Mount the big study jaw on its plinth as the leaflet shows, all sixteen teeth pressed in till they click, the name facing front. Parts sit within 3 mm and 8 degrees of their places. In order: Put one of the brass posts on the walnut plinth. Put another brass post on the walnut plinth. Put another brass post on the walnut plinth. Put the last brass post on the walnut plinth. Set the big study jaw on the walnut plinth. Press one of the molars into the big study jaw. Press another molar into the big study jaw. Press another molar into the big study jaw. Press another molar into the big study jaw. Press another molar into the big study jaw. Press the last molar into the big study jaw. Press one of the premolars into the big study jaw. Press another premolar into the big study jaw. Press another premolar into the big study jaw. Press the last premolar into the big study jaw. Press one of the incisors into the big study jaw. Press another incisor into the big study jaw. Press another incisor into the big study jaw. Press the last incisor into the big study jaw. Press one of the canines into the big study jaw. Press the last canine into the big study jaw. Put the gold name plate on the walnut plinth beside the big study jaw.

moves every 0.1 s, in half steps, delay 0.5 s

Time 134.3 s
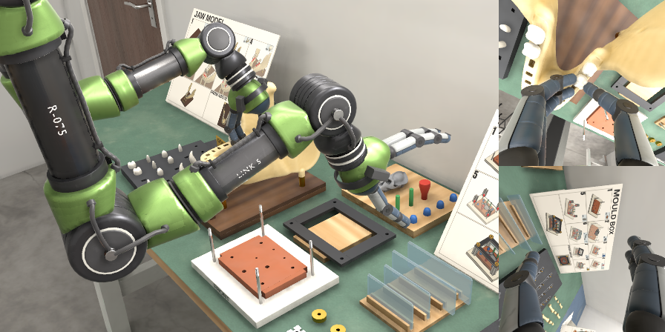C530 R551639469580549534541413527126t500425646i512574647m488574647e437621423 L484664558497600505588505453010t500511644i512484646m488482646e394617524

L499510499
L499510499
L499508499
hold
hold
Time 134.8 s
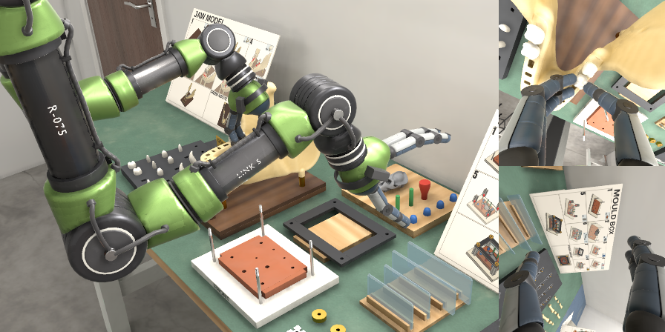C530 R551638469580549534541413527126t500425646i512574647m488574647e437621423 L484665558497600505588505453010t500511644i512484646m488482646e394617524

L497506500
hold
hold
L497502500t500497499i500506498
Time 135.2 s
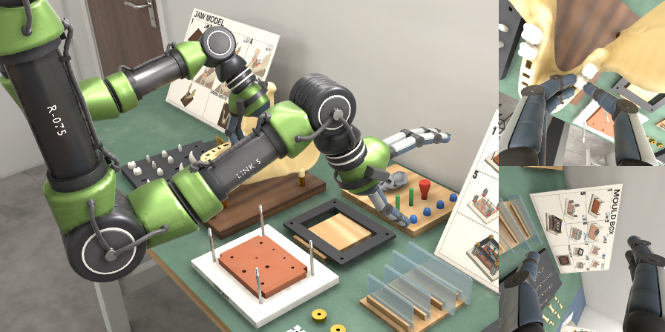C530 R551638469580549534541413527126t500425646i512574647m488574647e437621423 L484666558497600505588505453010t500510644i512484646m488482646e394617524

L497498500t500500501i500501500
L497496500t500502500i500499500m500498500
L497496500t500502500i500498500
L496496499m500501500
hold
L496494499
L497492500i500502500
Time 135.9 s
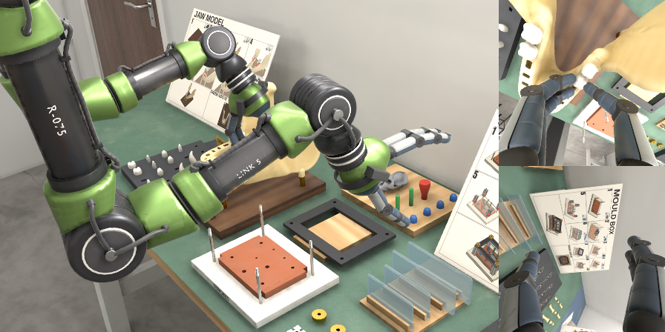C530 R551639469580549534541413527126t500425646i512574647m488574647e437621423 L484666558497600505588505453011t500511645i512483646m488482646e394617524

L499482499
L499472501
L490466504t500504500
L476464513t500505500i500499500
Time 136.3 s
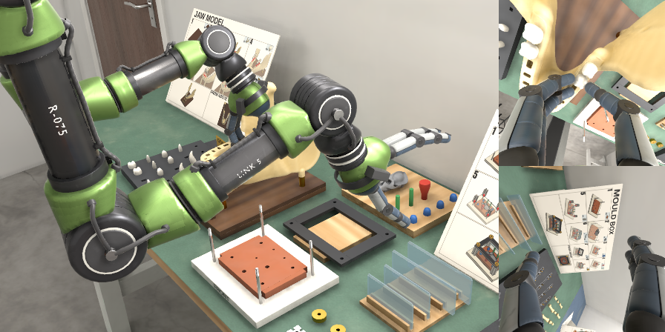C530 R551638469580549534541413527126t500425646i512574647m488574647e437621423 L483666558497600505588505453014t500513644i512482646m488482646e393617524

L448466528500502500500t500505501
L422472544
L388490558499504499500t500502501
L363506567499506499500
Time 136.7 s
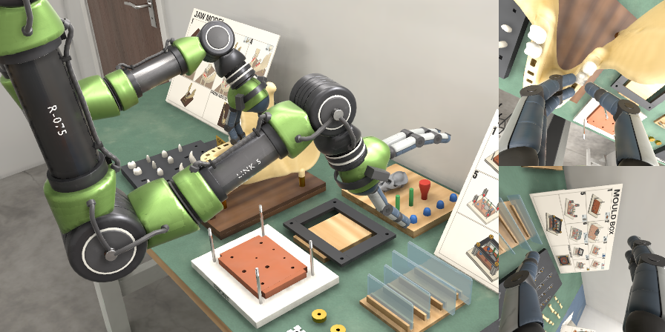C530 R551638469580549534541413527126t500425646i512574647m488574647e437621423 L483663558497600505588505453013t500513644i512483646m488483646e394617524

L347526572499508499500m500499500
L344536575497508500500
L346546576497508500500
L349550576497508500500
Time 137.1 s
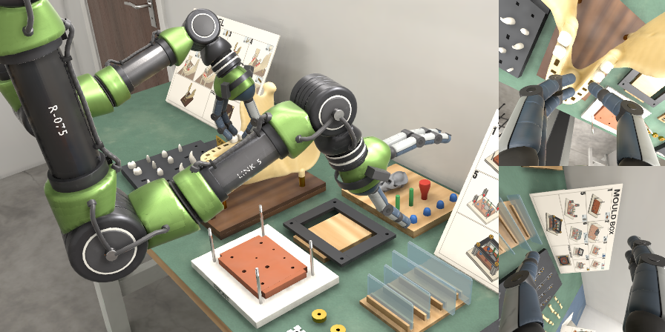C530 R551639469580549534541413527126t500425646i512574647m488574647e437621423 L475658564497600505587505452018t500518645i512482646m488483646e390618524

L357556573497508500500
L367556569497506500500
L379556561497506500500
L392554554500506500500
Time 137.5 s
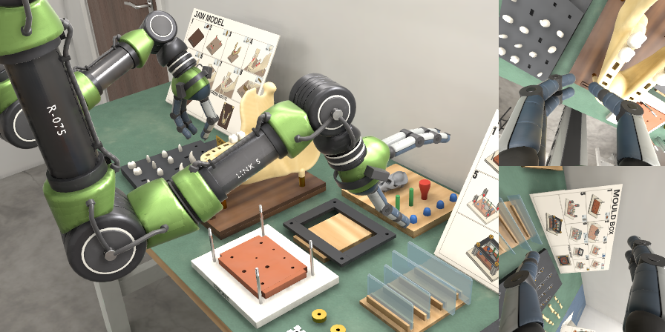C530 R551638469580549534541413527126t500425646i512574647m488574647e437621423 L450662576499600504585503448019t500519645i512482646m488482646e379620521

L407550547500504500500
L423546539500504500500
L445542531
L462540522
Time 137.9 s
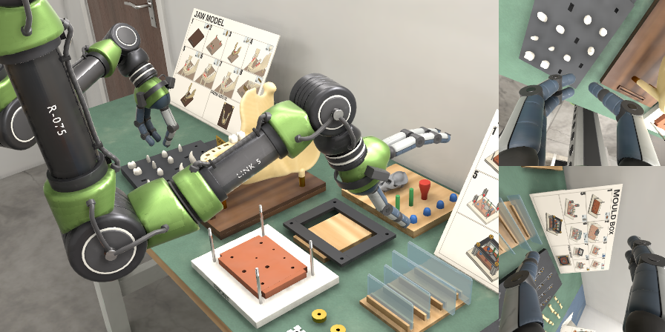C530 R551638469580549534541413527126t500425646i512574647m488574647e437621423 L427671588500600502583501445019t500519645i512482646m488482646e373620520

L479534510
L489526503
L494514500
L497506497
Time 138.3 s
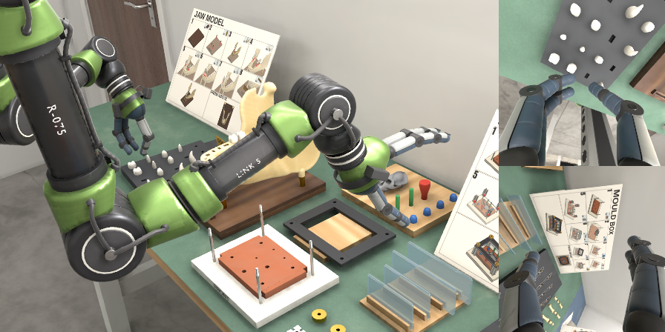C530 R551638469580549534541413527126t500425646i512574647m488574647e437621423 L411680596501600501582500442019t500519645i512482646m488482646e372620523

hold
hold
hold
hold
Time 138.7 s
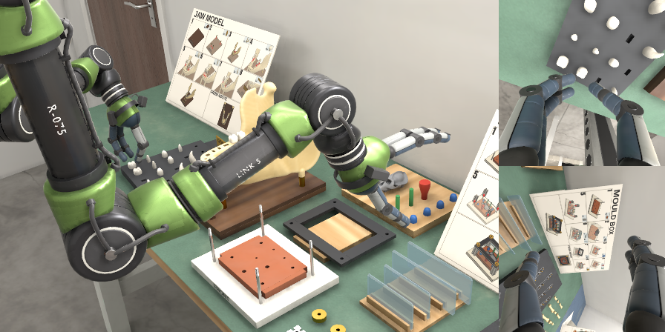C530 R551638470580549534541413527126t500425646i512574647m488574647e437621423 L408685598501600501582500442019t500519645i512482646m488482646e372620525

hold
hold
L500500497
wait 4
L499514501
L499528501500502500500
L497538503
L499538501
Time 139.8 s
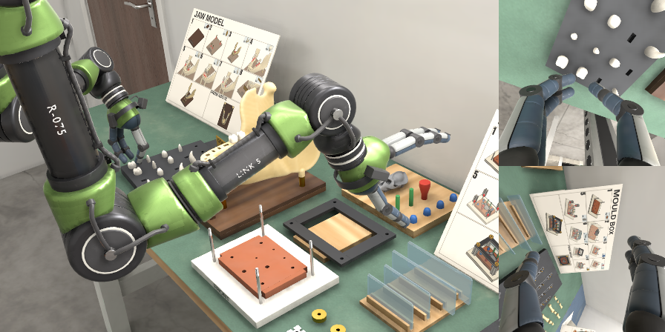C530 R551638469580549534541413527126t500425646i512574647m488574647e437621423 L408686597501600501582500442019t500519645i512482646m488482646e372620524

L499532501
L499522499
L499512499
hold
hold
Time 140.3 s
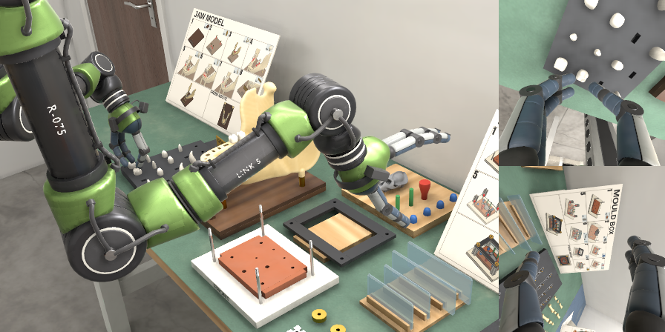C530 R551638469580549534541413527126t500425646i512574647m488574647e437621423 L408690598500600501581500442019t500519645i512482646m488482646e373620526

hold
Li500500501
Lt500493499
Li500508497
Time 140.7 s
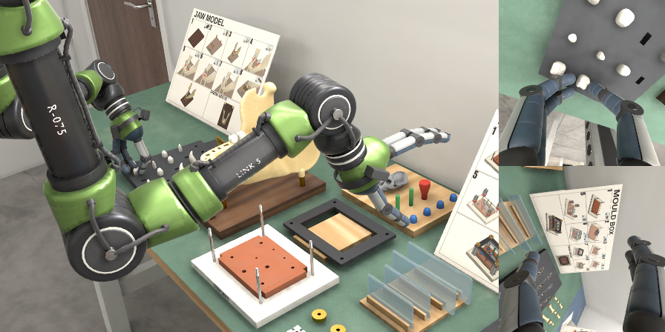C530 R551638470580549534541413527126t500425646i512574647m488574647e437621423 L408694598500600501581500441019t500519645i512482646m488482646e373619527

Lt500493499i500508497
Lt500493498
Lt500492498
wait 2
Lt500494498
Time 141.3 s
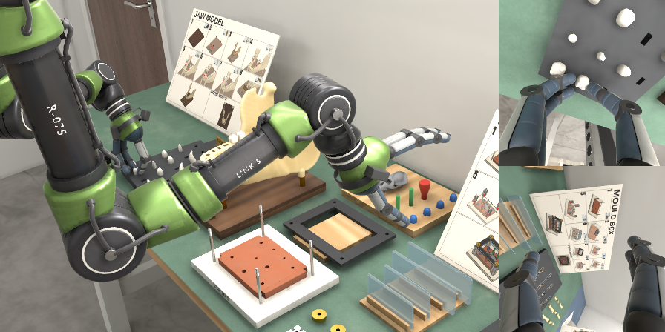C530 R551638469580549534541413527126t500425646i512574647m488574647e437621423 L408694598500600501581500441015t500515645i512484646m488482646e373619527

Li500506498
hold
hold
L497496500
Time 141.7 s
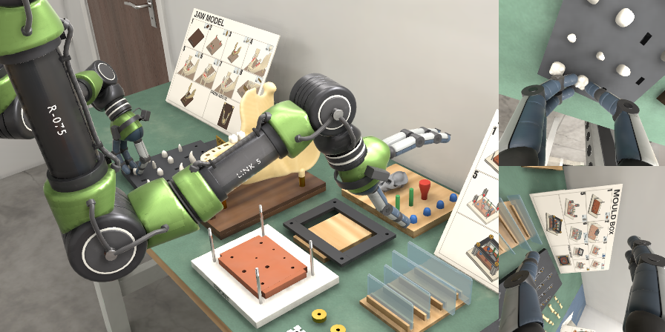C530 R551638469580549534541413527126t500425646i512574647m488574647e437621423 L408694598501600501581500441012t500513645i512486645m488482646e373619527

L499492499
L499484499
L499478499
L501466496
L508456491
L527442484500498500500
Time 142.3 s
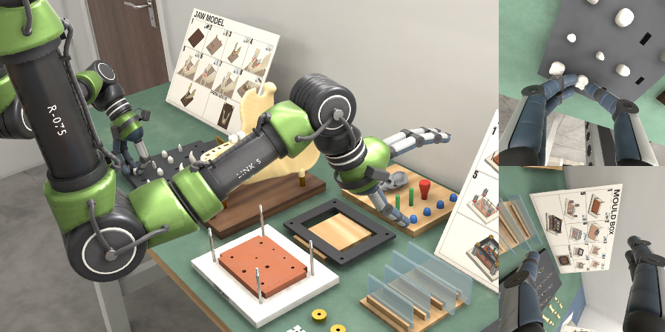C530 R551638469580549534541413527126t500425646i512574647m488574647e437621423 L408694598501600501581500441012t500512645i512485646m488482646e373620527

L545432477
L567420468500496500500
L583414460
L595414453500494500500
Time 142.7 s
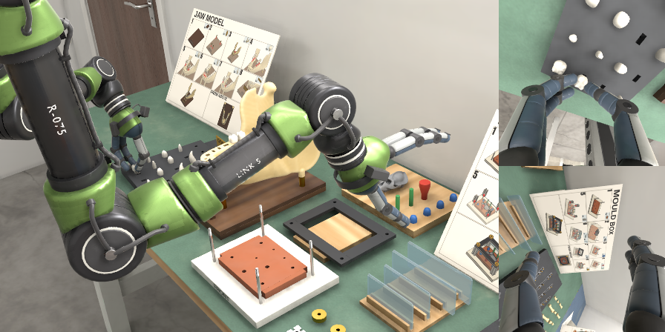C530 R551638470580549534541413527126t500425646i512574647m488574647e437621423 L408690598500600501581500441011t500512645i512485646m488482646e372620525

L602416452
L608424449499494499500
L611430449499494499500
L611438446499494499500
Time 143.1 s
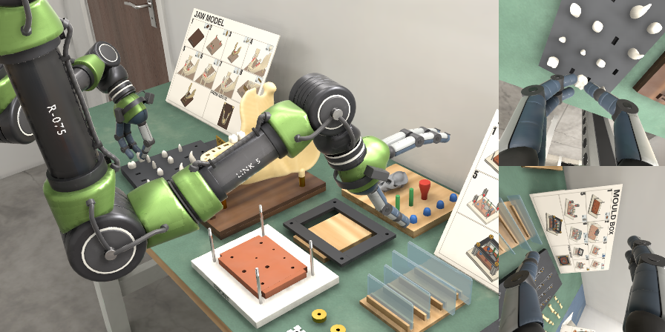C530 R551638469580549534541413527126t500425646i512574647m488574647e437621423 L415680595500600502582501442011t500512645i512485646m488482646e373620523

L612442444499494499500
L611452446
L607466450500496497500
L594484457500496497500
